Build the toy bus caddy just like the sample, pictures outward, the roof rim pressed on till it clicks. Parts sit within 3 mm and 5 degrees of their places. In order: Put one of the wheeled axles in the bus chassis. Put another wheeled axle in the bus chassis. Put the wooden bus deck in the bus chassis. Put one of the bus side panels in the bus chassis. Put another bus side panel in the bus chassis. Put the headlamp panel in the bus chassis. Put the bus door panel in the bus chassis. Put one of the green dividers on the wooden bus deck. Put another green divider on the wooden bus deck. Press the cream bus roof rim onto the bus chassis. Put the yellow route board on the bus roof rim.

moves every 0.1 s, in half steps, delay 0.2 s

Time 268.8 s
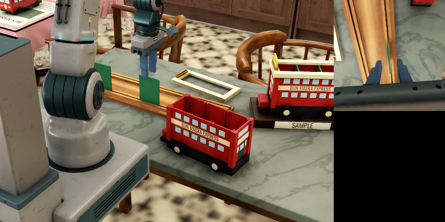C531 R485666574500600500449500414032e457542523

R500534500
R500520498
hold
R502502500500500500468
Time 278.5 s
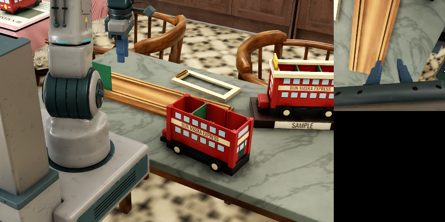C531 R463653580500600500475500403032e449538515

R438530568502532502500
R451540551502524500500
R472540528500514500500
R491528512
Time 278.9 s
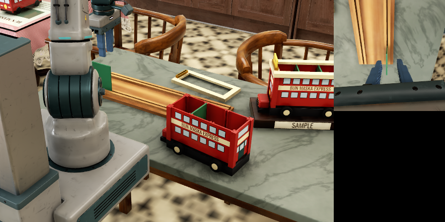C531 R449657594499600500453500412032e444544528

R500512502
R500502500502500500500
hold
hold
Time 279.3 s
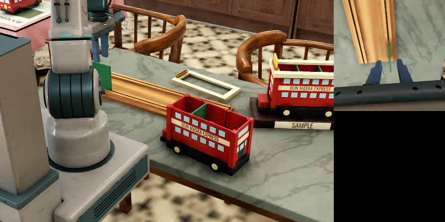C531 R446662597499600500449500414032e443546531

R500508498
R500524498
R500540498
R500552500
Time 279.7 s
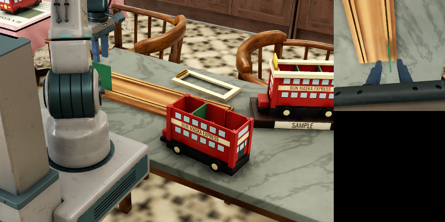C531 R446663597500600501449500414032e443546532

R500550500
R500536500
R502520500
hold
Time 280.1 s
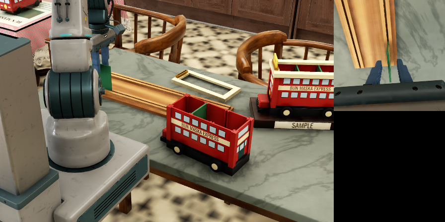C531 R446673597499600500449500414032e443550538

R500502500500500500468
hold
hold
hold
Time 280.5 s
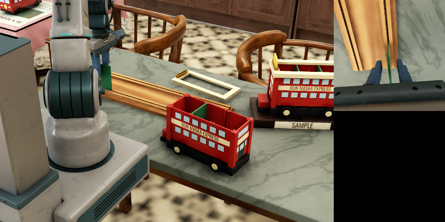C531 R446675597499600500449500414005e443550539

hold
hold
R500488498
R502470498
R504444496500496500500
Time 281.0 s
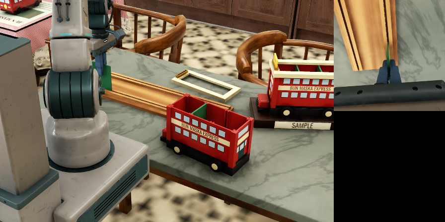C531 R446674597500600500449500414003e443550538

R509418490500488500500
R519402481500480500500
R530402468500476500500
R545414455500472500500
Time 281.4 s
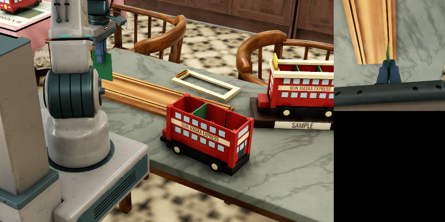C531 R448659595499600501456500410003e445544527

R555426443498468500500
R564442434498468500500
R570456428500466500500
R575468424500464500500
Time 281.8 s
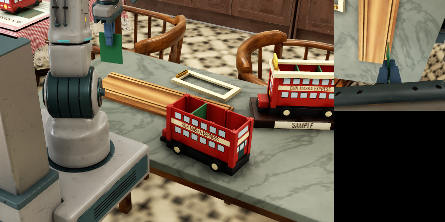C531 R460642584499600501477501403003e449537510

R575478424498462500500
R574486426498462498500
R572492426498464498500
R573496424498464500500
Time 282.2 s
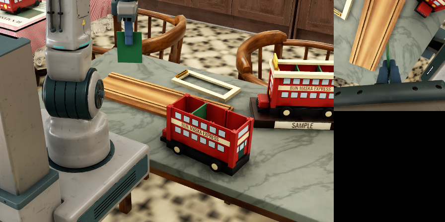C531 R476637568499600501505501400003e450534496

R572498426500462500500
R572500426500462500500
R573500424500462498500
R575500424498462498500
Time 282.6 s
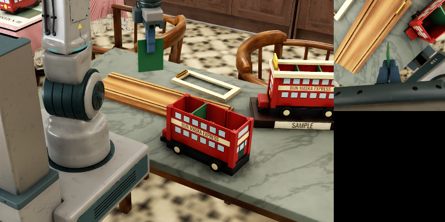C531 R491637552499600501531501405003e450534487

R577500422498464498500
R579500423498464500500
R579500421500464500500
R577500420500466500500
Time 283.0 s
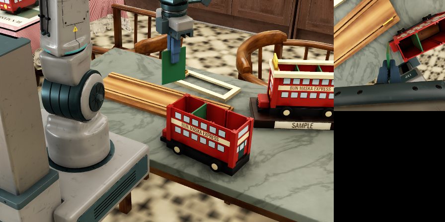C531 R508637536499600500556501417003e451534484

R577500420498470498500
R577506424498472498500
R574514426498476498500
R560522441500482498500
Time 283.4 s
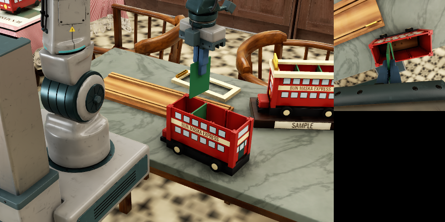C531 R526638518499600500575501434003e454534487

R536528464500490500500
R517524485
R506512496
R500504498500498498500
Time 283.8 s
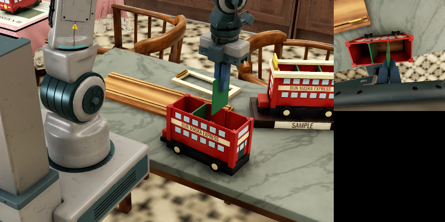C531 R533642511499600500579501438003e460535493

hold
R500500502500500500500
R500502502
R498510500
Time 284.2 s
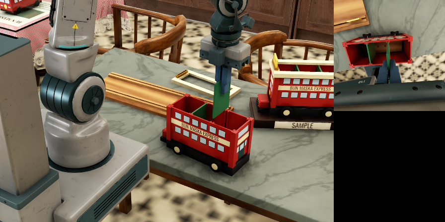C531 R533643511500600500579500439003e460535493

R496510500
R498506500
hold
hold
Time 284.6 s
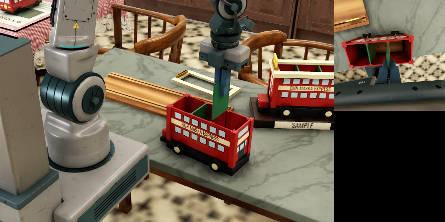C531 R532644511500600500579500439003e461535494

hold
R500500500
R500502500
R500508500
R500512500
R500512500
hold
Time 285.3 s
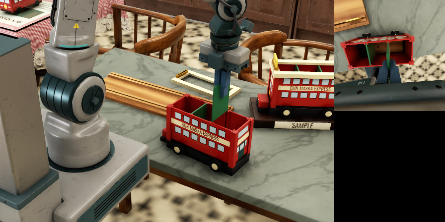C531 R533646511500600500579500439003e462535495

hold
hold
R500508500
R500524500
R500540500
